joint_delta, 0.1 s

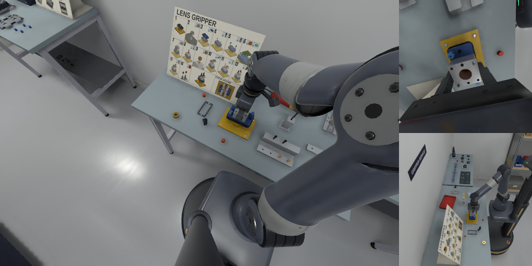R joints -32 21 97 0 61 122, 384 206 100, -1 0 -100, -100 -1 1, 58. Torso joints 457. Base. Head 30 64. Camera -6 185 611, 38 22 -90, 50 -87 0

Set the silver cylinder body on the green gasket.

R501501500500500500515 B500500500 E499500
